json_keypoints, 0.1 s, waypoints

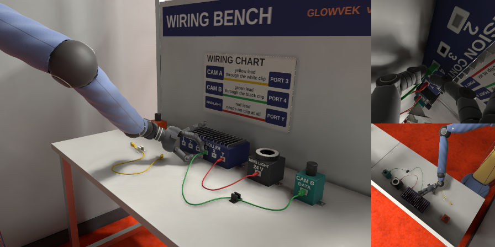R 919 -560 50, 75 -51 -42, 58 20 79, 65, tips 0 -23 178, 15 127 155, -15 3 171. Base. Camera 87 -1428 518, 63 73 -28, 76 -65 1
{"arm": {"points": [829.6, -498.3, 100.1, 894.4, -568.7, 16.1, 944.2, -551.4, 83.3], "thumb": [0.0, -23.1, 177.8], "index": [15.2, 126.6, 154.9], "middle": [-15.2, 3.1, 171.4]}, "base": [0.0, 0.0, 0.000]}

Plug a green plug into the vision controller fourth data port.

{"arm": {"points": [828.9, -498.7, 100.2, 898.1, -567.1, 21.5, 939.3, -552.8, 77.1], "thumb": [0.0, 3.8, 165.5], "index": [15.2, 127.2, 155.2], "middle": [-15.2, -13.0, 164.2]}, "base": [0.0, 0.1, 0.000]}
